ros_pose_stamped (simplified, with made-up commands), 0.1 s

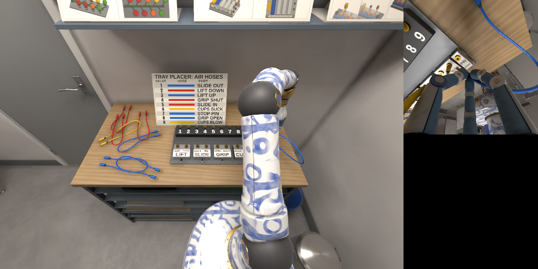R 511 -160 156, -23 5 -97, -93 -32 20, 8, tips 0 -15 149, 9 3 148, -11 4 148. Base. Head 0 50. Camera 17 151 733, 64 0 -77, 0 -100 0
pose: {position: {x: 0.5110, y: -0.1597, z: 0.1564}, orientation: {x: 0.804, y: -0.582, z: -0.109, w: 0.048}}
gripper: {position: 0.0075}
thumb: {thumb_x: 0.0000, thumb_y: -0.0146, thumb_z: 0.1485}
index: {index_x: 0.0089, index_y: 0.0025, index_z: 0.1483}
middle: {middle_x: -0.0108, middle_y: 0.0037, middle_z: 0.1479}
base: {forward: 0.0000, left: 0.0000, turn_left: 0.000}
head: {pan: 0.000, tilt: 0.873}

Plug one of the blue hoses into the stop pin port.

pose: {position: {x: 0.5199, y: -0.1880, z: 0.1896}, orientation: {x: 0.838, y: -0.532, z: -0.107, w: 0.054}}
gripper: {position: 0.0000}
thumb: {thumb_x: 0.0000, thumb_y: -0.0120, thumb_z: 0.1476}
index: {index_x: 0.0019, index_y: 0.0058, index_z: 0.1460}
middle: {middle_x: -0.0032, middle_y: -0.0035, middle_z: 0.1430}
base: {forward: 0.0000, left: -0.0001, turn_left: 0.000}
